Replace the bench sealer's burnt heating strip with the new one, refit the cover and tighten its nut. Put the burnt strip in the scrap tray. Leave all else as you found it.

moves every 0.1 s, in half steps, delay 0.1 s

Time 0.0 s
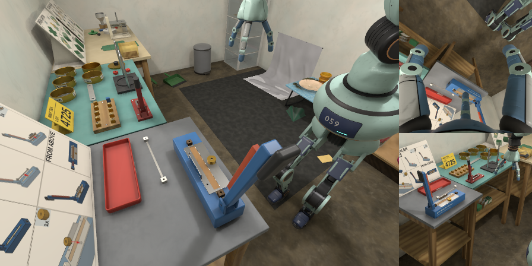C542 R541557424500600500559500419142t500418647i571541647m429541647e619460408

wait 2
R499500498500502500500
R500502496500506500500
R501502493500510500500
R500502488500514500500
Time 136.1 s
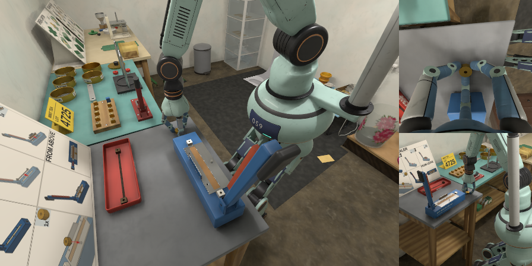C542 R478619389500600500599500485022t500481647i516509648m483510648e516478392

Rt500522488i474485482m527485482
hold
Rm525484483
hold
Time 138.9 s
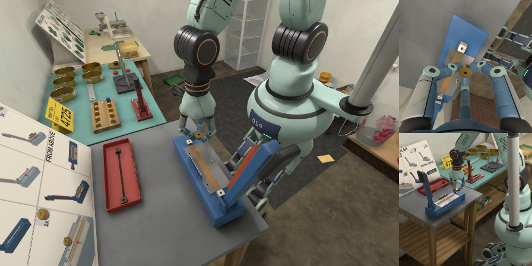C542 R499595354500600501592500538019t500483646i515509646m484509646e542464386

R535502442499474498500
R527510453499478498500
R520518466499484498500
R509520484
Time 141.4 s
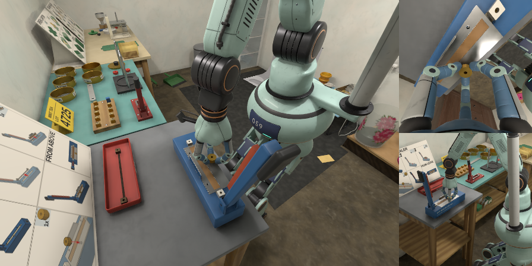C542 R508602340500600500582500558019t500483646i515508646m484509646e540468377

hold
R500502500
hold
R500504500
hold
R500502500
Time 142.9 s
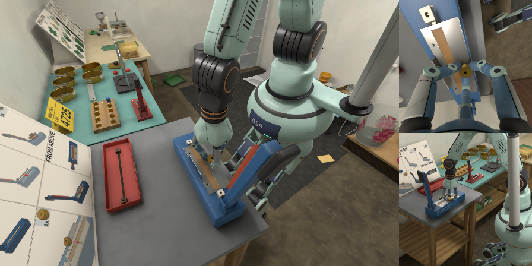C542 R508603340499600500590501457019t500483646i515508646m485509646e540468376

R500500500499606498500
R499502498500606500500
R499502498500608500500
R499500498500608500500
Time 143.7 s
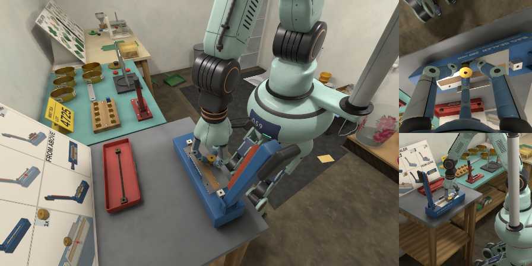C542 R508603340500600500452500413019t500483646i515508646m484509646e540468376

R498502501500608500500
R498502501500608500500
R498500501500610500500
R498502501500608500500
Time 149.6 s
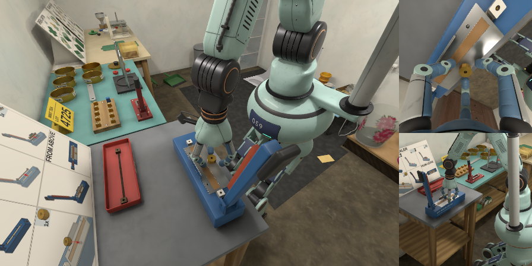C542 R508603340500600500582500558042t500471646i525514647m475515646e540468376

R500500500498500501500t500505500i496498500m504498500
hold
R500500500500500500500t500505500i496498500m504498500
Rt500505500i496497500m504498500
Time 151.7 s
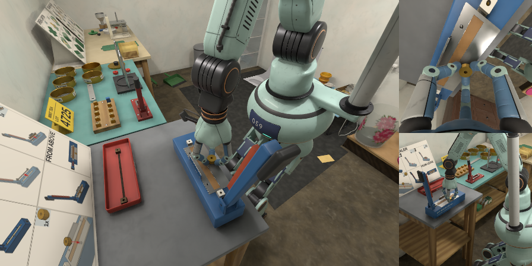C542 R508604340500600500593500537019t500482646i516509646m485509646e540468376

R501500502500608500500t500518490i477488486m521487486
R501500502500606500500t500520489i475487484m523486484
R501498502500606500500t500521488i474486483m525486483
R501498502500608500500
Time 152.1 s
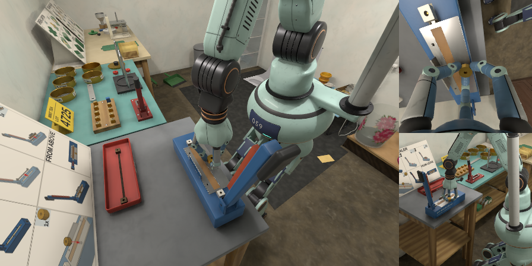C542 R508604340499600500591501458019t500483646i515509646m485509646e540468376

R501498502500610500500
R501498502500608500500
R502498499500610500500
R502498499500610500500
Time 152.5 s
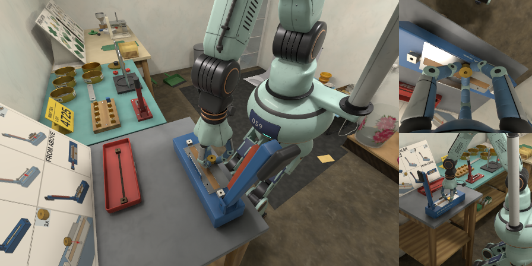C542 R508604340499600500531501405019t500483646i515510646m485509646e539468376

R500498500498608501500
R500498500498606501500
R502498499500608500500
R502498499500610500500
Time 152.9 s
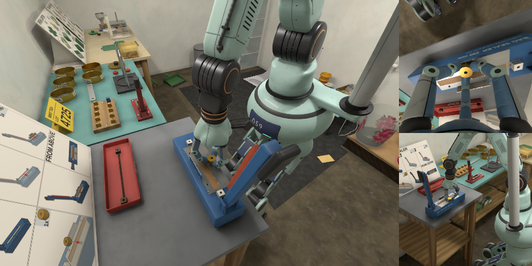C542 R508604340499600500452500412019t500483646i515510646m485509646e539468376

R500498500498606501500
R500498500498606501500
R500498500500608500500
R500498500500608500500
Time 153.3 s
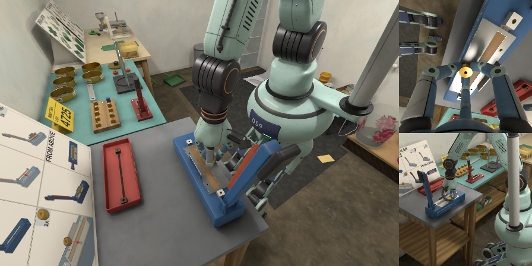C542 R508604340499600500403500476019t500483646i515510646m485509646e539468376

R500498500498608501500
R500498500498606501500
R500498500500608500500
R500498500500606500500
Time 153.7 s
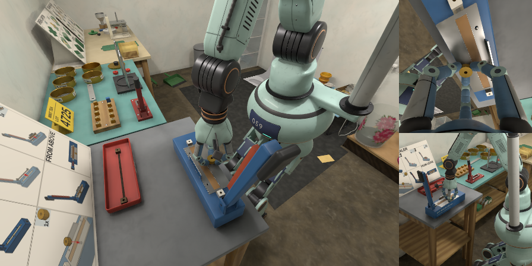C542 R508604340499600500417500555019t500483646i515509646m485509646e539468376

R500498500500608500500
R500498500500608500500
R500498500500608500500
R500498500500606500500
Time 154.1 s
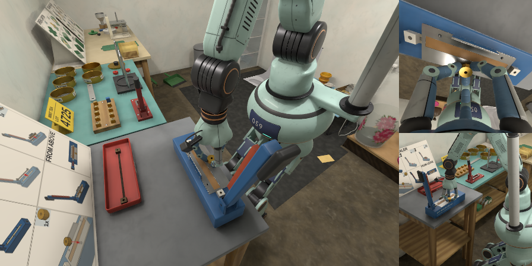C542 R508604340500600500484500599019t500483646i515509646m485509646e539468376

R501498502500584500500
R501498502500540500500
hold
hold
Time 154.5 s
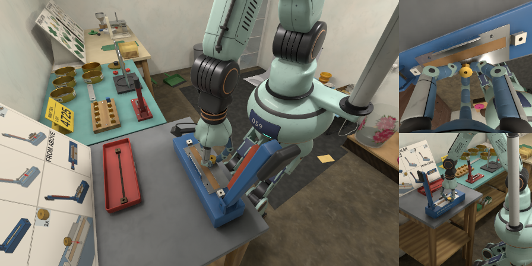C542 R508604340500600500540500592019t500483646i515509646m485509646e539468376

Rt500516492i480489488m519489488
Rt500505498i493496497m507496497
Rt500499500i501500500m499500500
Rt500497500i503502500m497502500
R500500500t500496500i504503500m496503500
Rt500490500i508505500m491506500
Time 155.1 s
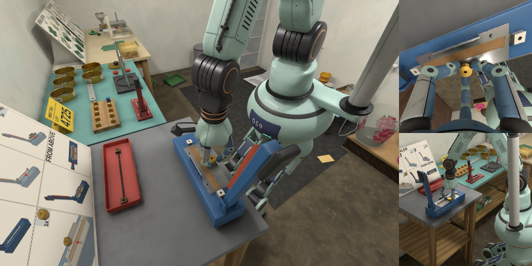C542 R508604340500600500540500592024t500479647i518510646m483510646e539468376

Rm492504500
Rt500494500
Rt500499500i502501500
hold
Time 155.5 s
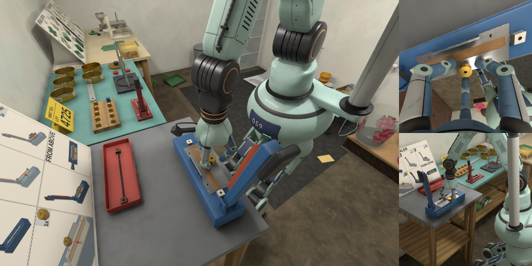C542 R508604340500600500540500592042t500471647i525515647m475514646e539468376

R500500500500498500500
R500500500500486500500
R500500500500466500500
R500500500500436500500
R500500500500410500500m500500501
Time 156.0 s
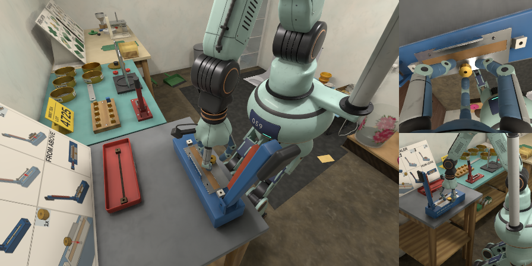C542 R508604340500600500528500596042t500471647i525515647m475514646e539468376

R500500500500398500500
R500500500500396500500
R500500500500394500500
R500500500500394500500
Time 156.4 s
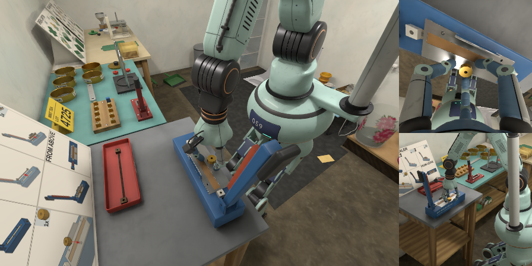C542 R508604340500600500456500590042t500471647i525515647m475514647e539468376

R500500500500396500500
R500500500500396500500
R500500500500396500500
R500500500500394500500
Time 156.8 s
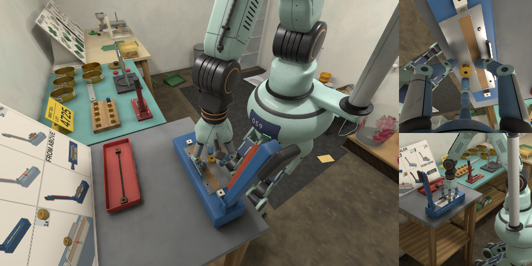C542 R508604340499600500405499532042t500471647i525515647m475514647e540468376

R500500500502396499500
R500500500502396499500
R500500500500394500500
R500500500500396500500
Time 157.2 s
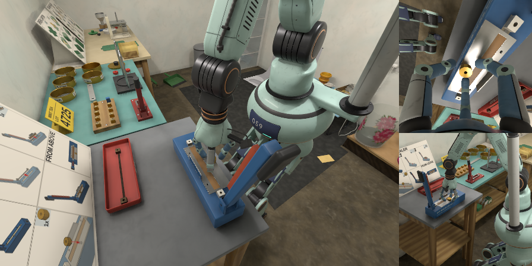C542 R508604340500600500412500453042t500471647i525515647m475514647e540468376

R500500500500394500500
R500500500502396499500
R500500500502394499500
R500500500500394500500
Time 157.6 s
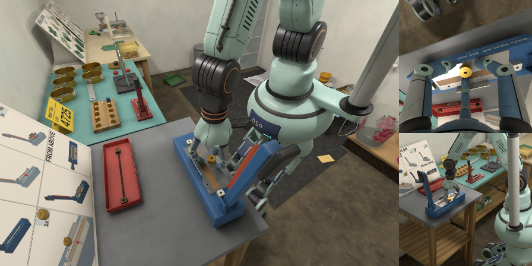C542 R508604340500600500472500404042t500471647i525515647m475514647e540468376

R500500500500396500500
R500500500500394500500
R500500500500396500500
R500500500500398500500
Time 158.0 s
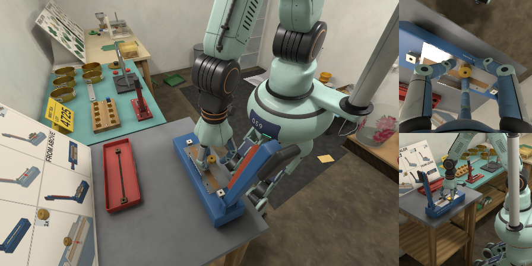C542 R508604340500600500550500413042t500471647i525515647m475514647e539468376

R500500500500396500500
R500500500500396500500
R500500500500394500500
R500500500500396500500
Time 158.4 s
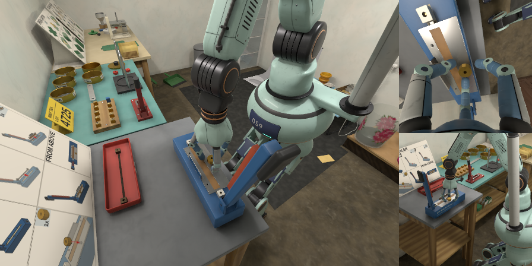C542 R508604340500600500597500475042t500471647i525515647m475514647e539468376

R500500500501394502500
R500500500501402502500
R500500500500440500500
R500500500500478500500
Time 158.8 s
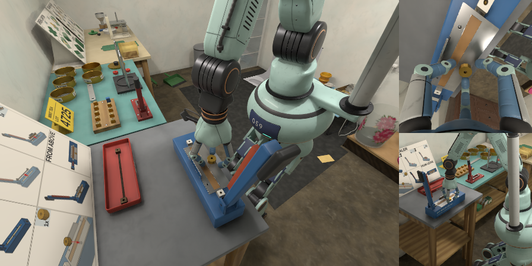C542 R508604340499600500587500550042t500471647i525515647m475514647e540468376

hold
Rt500505500i496497500m505497500
hold
Rt500505500i496497500m505497500
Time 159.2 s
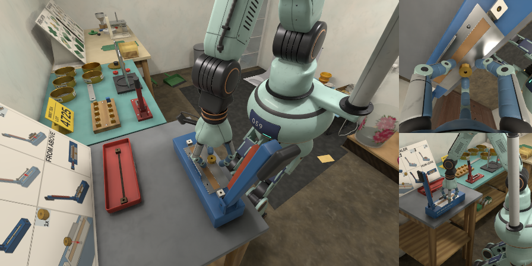C542 R508604340499600500581500558040t500472647i524514647m475514647e540468376

Rt500505500i496498500m506497500
Rt500505500i496498500m505497500
Rt500505500i496498500m506497499
Rt500505500i496497500m506497499
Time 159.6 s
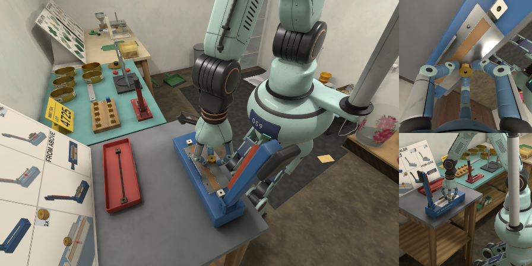C542 R508604340499600500581500558027t500479647i519511647m482510647e540468376

Rt500501500i496497500m501499500
Rt500502499i499499499m502499499
Rt500509496i489494495m512493494
Rt500516492i482490489m520489488
Rt500516492i481490489m520488488
Rm519489488
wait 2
R500498500500546500500
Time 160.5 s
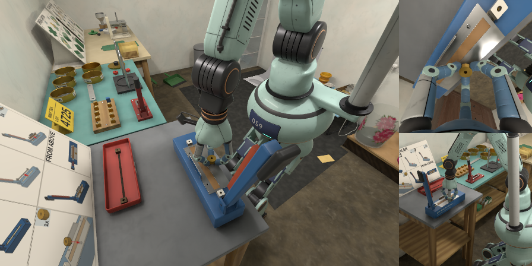C542 R508604340499600500581500558019t500482646i516509646m485509646e539468376

R500498500500592500500
R501498502500608500500t500516492i481489488m520488487
R501498502500606500500t500518491i478488487m522486486
R501500502500606500500t500520489i476487484m524485483
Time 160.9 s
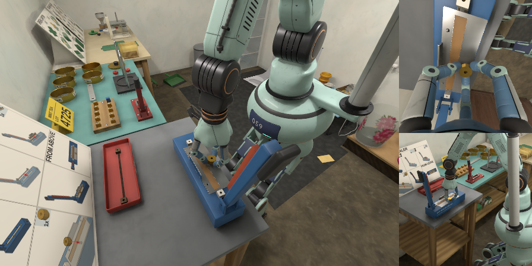C542 R508604340500600500600500507019t500482646i516509646m485509646e539468376

R501500502500608500500t500521489i475487484m526484482
R501498502500608500500
R501498502500608500500i476486484
R501498502500608500500
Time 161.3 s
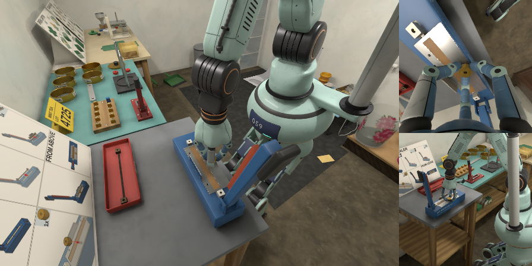C542 R508604340500600500574501432019t500482646i515509646m485508646e539468376

R501498502500606500500
R501498502500606500500
R501498502498608501500
R503498501498608501500
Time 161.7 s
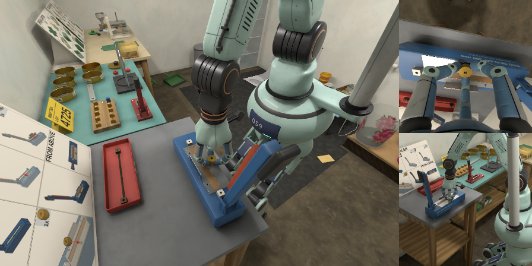C542 R508604340500600501501501400019t500483646i515509646m485509646e539469376

R502498499500606500500
R500498500499608498500
R500498500500608500500
R500498500500608500500
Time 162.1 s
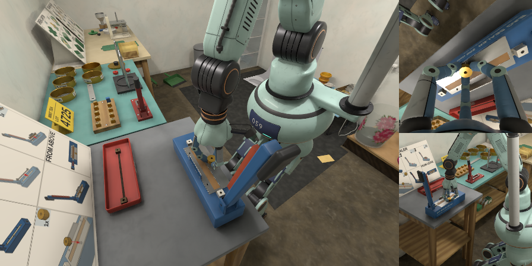C542 R508604340500600500427500431019t500483646i515509646m485509646e539468376

R502498499498608501500
R500498500498606501500
R500498500500606500500
R502498499500608500500
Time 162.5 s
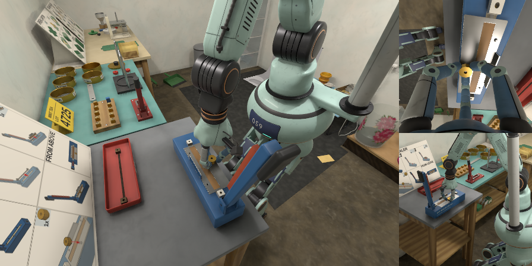C542 R508604340500600500400500506019t500483646i515509646m485509646e539468376

R500498500500606500500
R500498500498608501500
R502498499498608501500
R500498500500606500500
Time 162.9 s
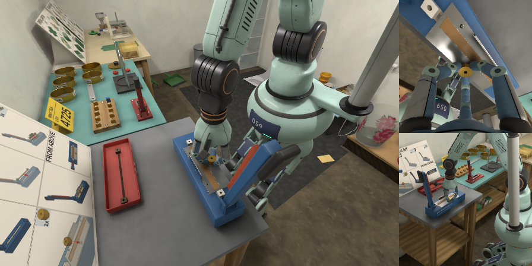C542 R508604340500600500437500578019t500483646i516509646m485509646e539468376

R500498500500606500500
R500498500500606500500
R500498500500600500500
R500498500500562500500
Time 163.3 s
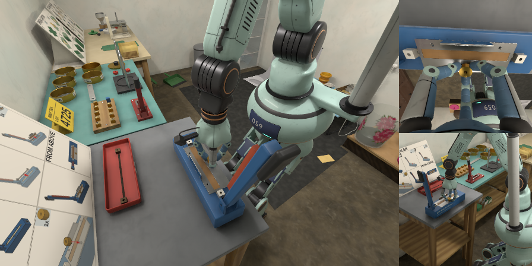C542 R508604340500600500513500599019t500483646i516509646m486509646e539468376

R500498500500522500500
Rt500518490i478489486m522485484
Rt500514493i482491490m518487488
hold
